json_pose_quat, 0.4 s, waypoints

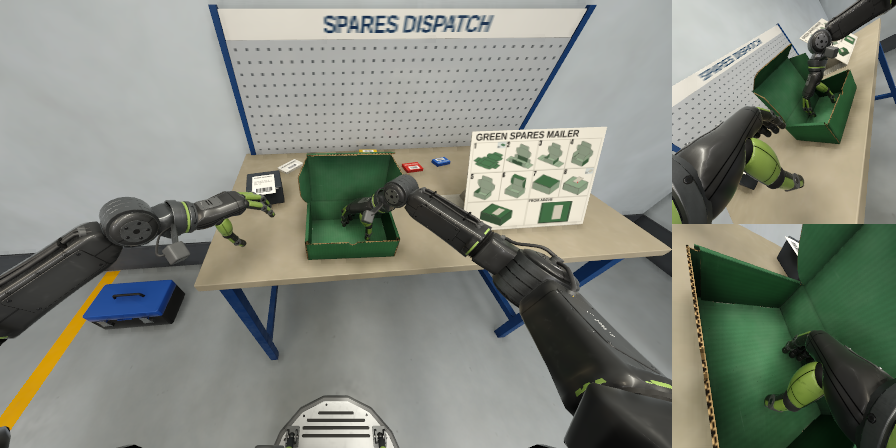R 591 -64 17, 0 0 -100, 67 74 0, 74, tips 16 4 125, 21 94 126, 4 93 125, -13 95 122, -25 92 108. L 473 193 150, 30 -31 -90, -64 64 -43, 80, tips 15 1 124, 21 -94 125, 4 -94 126, -13 -95 122, -27 -96 107. Base. Head 0 45. Camera 102 2 532, 71 0 -71, 0 -100 0
{"right": {"position": [0.591, -0.064, 0.017], "rotation": [0.002, 0.358, 0.934, 0.001], "gripper": 0.074, "thumb": [0.016, 0.004, 0.125], "index": [0.021, 0.094, 0.126], "middle": [0.004, 0.093, 0.125], "ring": [-0.013, 0.095, 0.122], "little": [-0.025, 0.092, 0.108]}, "left": {"position": [0.473, 0.193, 0.150], "rotation": [0.083, -0.372, 0.901, -0.206], "gripper": 0.080, "thumb": [0.015, 0.001, 0.124], "index": [0.021, -0.094, 0.125], "middle": [0.004, -0.094, 0.126], "ring": [-0.013, -0.095, 0.122], "little": [-0.027, -0.096, 0.107]}, "base": [0.000, 0.000, 0.000], "head": [-0.001, 0.787]}

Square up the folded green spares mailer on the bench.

{"right": {"position": [0.569, -0.061, 0.082], "rotation": [-0.001, 0.361, 0.932, 0.001], "gripper": 0.080, "thumb": [0.015, 0.000, 0.124], "index": [0.020, 0.093, 0.126], "ring": [-0.013, 0.094, 0.122], "little": [-0.028, 0.095, 0.107]}, "left": {"position": [0.474, 0.192, 0.149], "rotation": [0.081, -0.372, 0.901, -0.206]}, "head": [-0.002, 0.787]}
